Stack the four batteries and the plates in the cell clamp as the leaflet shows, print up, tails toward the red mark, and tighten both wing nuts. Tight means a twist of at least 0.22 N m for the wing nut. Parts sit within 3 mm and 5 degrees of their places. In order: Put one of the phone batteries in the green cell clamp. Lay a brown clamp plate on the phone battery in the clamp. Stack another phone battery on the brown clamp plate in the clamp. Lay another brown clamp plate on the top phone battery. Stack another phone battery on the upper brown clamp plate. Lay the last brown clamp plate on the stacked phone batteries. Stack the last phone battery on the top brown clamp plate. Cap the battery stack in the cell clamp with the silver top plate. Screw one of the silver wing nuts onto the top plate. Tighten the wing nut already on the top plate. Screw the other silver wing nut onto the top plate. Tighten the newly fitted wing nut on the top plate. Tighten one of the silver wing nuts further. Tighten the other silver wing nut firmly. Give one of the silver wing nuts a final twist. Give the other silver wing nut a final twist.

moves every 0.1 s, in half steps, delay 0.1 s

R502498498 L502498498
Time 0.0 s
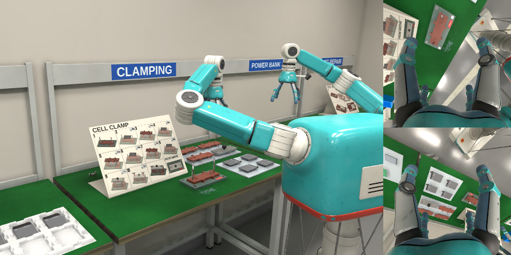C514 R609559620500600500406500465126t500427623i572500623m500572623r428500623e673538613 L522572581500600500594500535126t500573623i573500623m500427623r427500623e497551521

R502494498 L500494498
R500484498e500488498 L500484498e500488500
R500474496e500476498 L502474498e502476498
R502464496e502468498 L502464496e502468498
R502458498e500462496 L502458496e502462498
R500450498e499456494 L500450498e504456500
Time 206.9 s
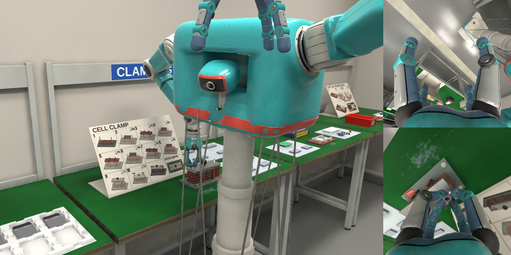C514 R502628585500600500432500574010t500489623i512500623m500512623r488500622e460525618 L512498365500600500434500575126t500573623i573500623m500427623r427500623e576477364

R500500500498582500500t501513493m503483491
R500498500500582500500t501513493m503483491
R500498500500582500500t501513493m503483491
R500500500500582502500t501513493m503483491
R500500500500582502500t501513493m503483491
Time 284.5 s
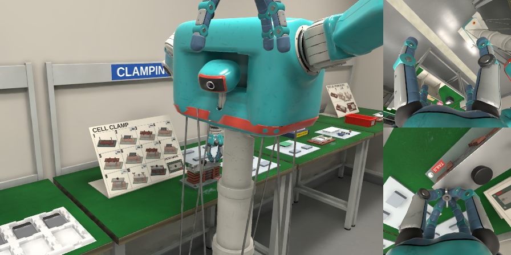C514 R528630607500600501435500576011t500485623i514500623m500509623r490500622e481523625 L512498365500600500434500575126t500573623i573500623m500427623r427500623e576477364

R499500490500582500500i484498491m499483490r513498493
R499500490500582500500i484498491m499483490r513498493
R497500490498580502500i484498491m499483490r513498493
R497500490498580502500i484498491m499483490r512498493
R495500490498582502500i484498491m499483490r512498493
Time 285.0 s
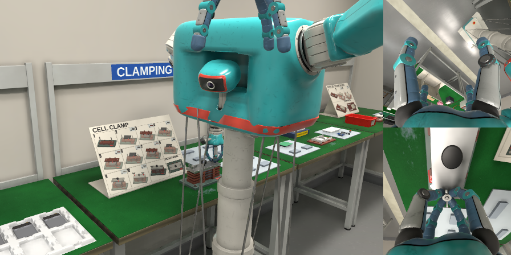C514 R528630607501600501507499600011t500485623i514500623m500509623r490500623e488518626 L512498365500600500434500575126t500573623i573500623m500427623r427500623e576477364

R495500492498582500500i484498491m499483490r512498494
R495500492500582500500i484498491m499483490r512498494
R493500493500582502500i484498491m499483490r512498494
R493500495500582502500i484498491m499483490r512498494
R494502497500580502500i483498491m499483490r512498494
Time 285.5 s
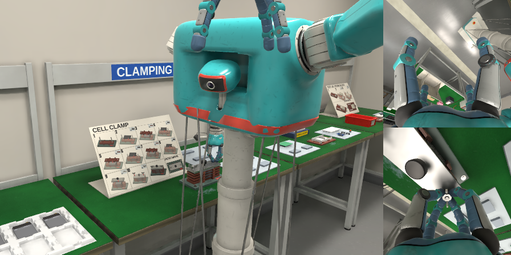C514 R529630607501600500575499566011t500486623i514500623m500509623r490500623e498514627 L512498365500600500434500575126t500573623i573500623m500427623r427500623e576477364

R494502497500578502500i484498491m499483490r512498494
R494500499500564502500i484498491m499483490r511498494
R494500499500546502500i483498491m499483490r511498494
R494500499500524500500i483498491m499483490r511498494
Ri483498491m499483490r511498494
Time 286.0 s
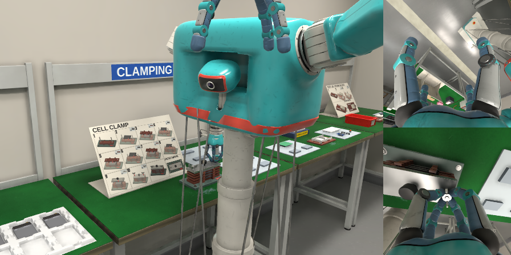C514 R529630606501600500600499509010t500485623i514500623m500509623r490500623e500513627 L512498365500600500434500575126t500573623i573500623m500427623r427500623e576477364

R494502501i483498491m499483490r511498494
Ri483498491m499483490r511498494
R494500501i483498491m499483490r511498494
Rt500512493i483498490m499483489r511498494
Ri483498490m499483489r511498494
Ri483498491m499483490r511498495
Ri484498491m499483490r511497494
Ri484498491m499483490r511497494
R500498500500500500500i484498491m499483490r511497494 L500494502
